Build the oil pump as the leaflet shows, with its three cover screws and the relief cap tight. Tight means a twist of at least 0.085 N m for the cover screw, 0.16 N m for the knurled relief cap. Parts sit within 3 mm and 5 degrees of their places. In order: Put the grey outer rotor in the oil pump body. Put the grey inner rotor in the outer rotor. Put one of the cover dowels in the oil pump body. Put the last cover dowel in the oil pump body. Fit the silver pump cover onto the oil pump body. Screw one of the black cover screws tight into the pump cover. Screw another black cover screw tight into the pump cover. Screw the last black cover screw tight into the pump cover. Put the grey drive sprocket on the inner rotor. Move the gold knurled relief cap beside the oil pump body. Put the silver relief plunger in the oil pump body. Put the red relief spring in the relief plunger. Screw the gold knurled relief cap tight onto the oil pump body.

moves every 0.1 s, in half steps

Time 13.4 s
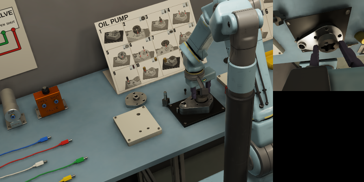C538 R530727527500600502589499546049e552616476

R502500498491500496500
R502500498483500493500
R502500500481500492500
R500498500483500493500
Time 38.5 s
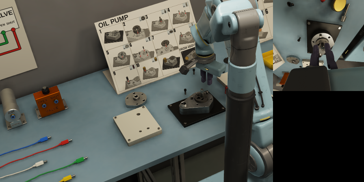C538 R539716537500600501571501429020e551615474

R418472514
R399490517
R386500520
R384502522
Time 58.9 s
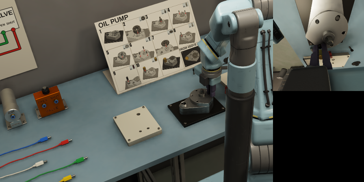C538 R545726527500600502458499591008e565615477

R496500499500606500500
R496500499500606502500
R496500499500606502500
R496500501498606500500
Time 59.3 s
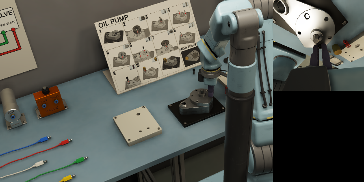C538 R544726527500600502537499593008e561614475

R496500501498606500500
R495500503500606500500
R497500504500606500500
R497500504500606500500
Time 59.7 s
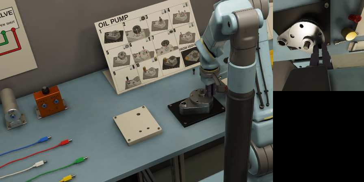C538 R543726528500600501593499537008e557615475

R497500504500606500500
R499500506500608500500
R499500506500610500500
R501500506500612500500
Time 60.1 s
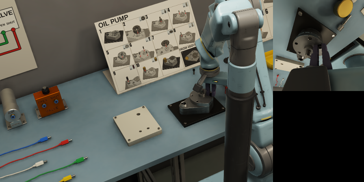C538 R543726529501600501594500465008e553615475

R501500504500610500500
R503500505500612500500
R503500505500612500500
R503500505500612500500
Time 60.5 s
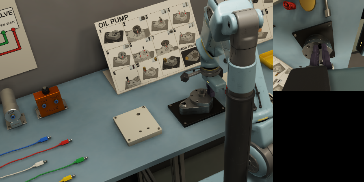C538 R544726529501600500525500403008e548616474

R504502503502616500500
R504502503502616500500
R504502501500616500500
R504502501502616500500
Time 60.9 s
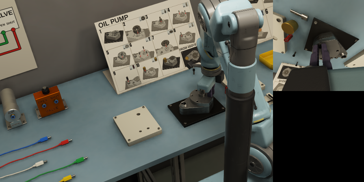C538 R545726529500600500440500420008e542617473

R502500500502594500500
R502500502500546500500
hold
hold
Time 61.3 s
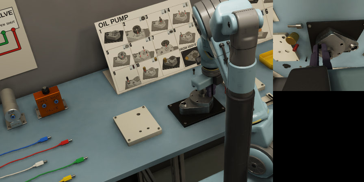C538 R545726529500600500418500443008e538618472

R499500504502500500510
R501500504502500500505
hold
R500502500500498500500
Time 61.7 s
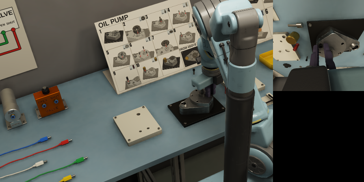C538 R545726530500600501418501443013e538618472

R500500500500492500500
R500500502500454500500
R499500504500410500500
R497500504500388500500
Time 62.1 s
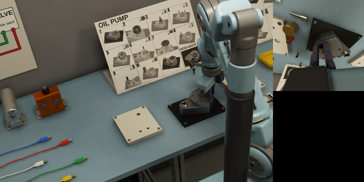C538 R545726530500600501452501412013e541617473

R493500503500384500500
R494500501500384500500
R494500499498386500500
R495500497498386500500
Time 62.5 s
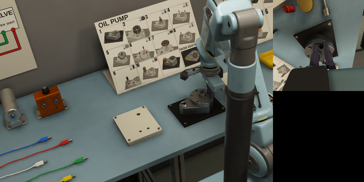C538 R544726530500600500537500407013e548616474

R495500497500386500500
R495500495500388500500
R495500493500390500500
R497500493500390500500
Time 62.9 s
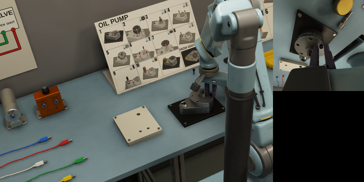C538 R542726529500600501591500458013e552615475

R499500494500390500500
R501500494500390500500
R501500494500394500500
R503500495500392500500
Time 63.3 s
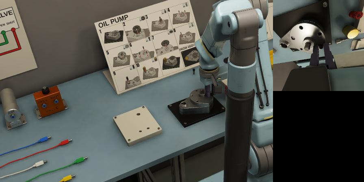C538 R543726528500600501588500548013e557615475

R503500495500392500500
R505500495502394500500
R505500497502394500500
R506500499500396500500
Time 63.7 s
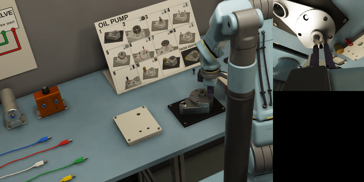C538 R544726527500600501524499597013e561614475

R506500499500396500500
R506500501500396500500
R506498501500394500500
R505500503500394500487
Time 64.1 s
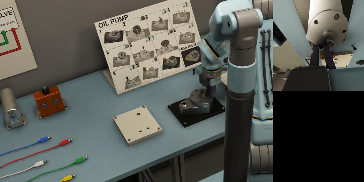C538 R545726527500600501447499585013e565615476

R504500503500424500500
R499500504500466500500
R498500502500520500500
R496500499500572500500
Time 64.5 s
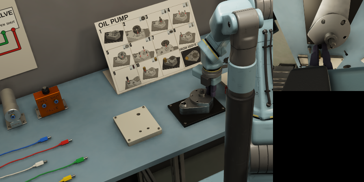C538 R545726527500600501440499580009e567615477

R496500499500600500500
R496500499500606500500
R496500499500604500500
R496500501500606500500
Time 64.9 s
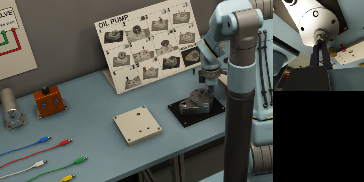C538 R544726527500600501515499599009e562615476

R496500501500606500500
R496500501500606500500
R495500503500606500500
R497500504500606500500
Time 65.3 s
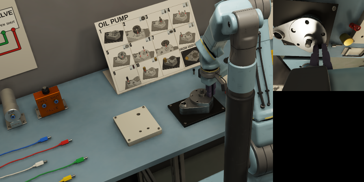C538 R543726528500600501583499556009e558615475

R497500504500606500500
R499500504500606500500
R499500504500608500500
R499500504500608500500
